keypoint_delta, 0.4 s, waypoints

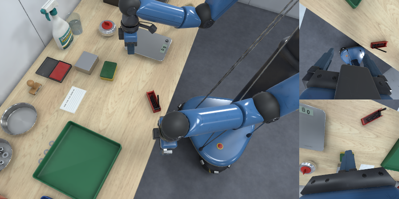R -47 780 617, 0 99 -10, 7 -10 -99, 0. L 81 792 237, -5 99 13, -6 -14 99, 94. Camera 973, 4 90 44, 100 -4 0

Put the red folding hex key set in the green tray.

R495490425512499483500494476 L505507518524486522461504530
